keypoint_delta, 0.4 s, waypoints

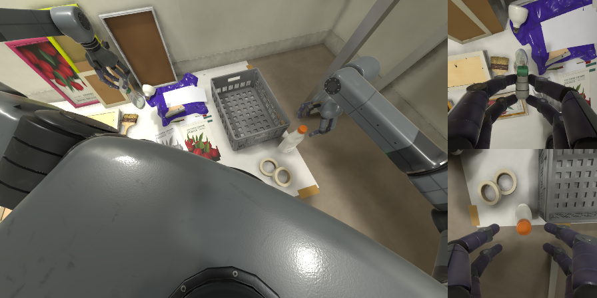R 397 581 382, 0 100 0, -30 0 95, 84, tips 22 -52 176, 22 51 176, -22 51 176, -22 -51 176. L -520 563 611, 0 100 0, 100 0 3, 13, tips 23 16 175, 22 -17 175, -22 -18 175, -22 16 174. Camera 879, 0 92 40, 100 0 0

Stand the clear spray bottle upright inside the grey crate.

R500500500501500496499500504t500500500i500500500m500500500 L510498502486499499512499499t499471484i500542474m500544473r500461477
